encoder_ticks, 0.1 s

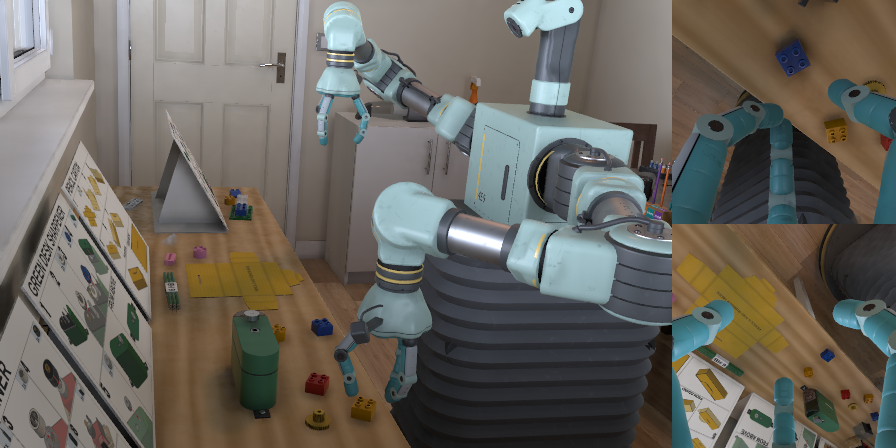R joints 118 70 -82 120 -124 150 63, 333 -350 328, 0 0 -100, -38 92 1, 83, tips 0 -50 147, 43 24 147, -43 25 147. L joints 88 74 -88 122 -126 110 -1, 379 378 120, 0 0 -100, 97 -22 0, 26, tips 0 45 147, 7 -6 146, -7 -6 147. Torso joints 254. Base. Camera 632 1193 598, -19 -94 -29, -98 18 7
3387,2841,1120,3418,639,3754,2768,83,0,-50,147,43,24,147,-43,25,147,3045,2894,1045,3436,613,3294,2041,26,0,45,147,7,-6,146,-7,-6,147,254,0,0,2048

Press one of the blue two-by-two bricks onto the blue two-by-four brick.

3387,2843,1120,3417,639,3753,2766,83,0,-50,147,43,25,147,-43,24,147,3046,2893,1045,3437,612,3295,2042,24,0,46,147,4,-6,145,-4,-7,147,254,-3,21,2048
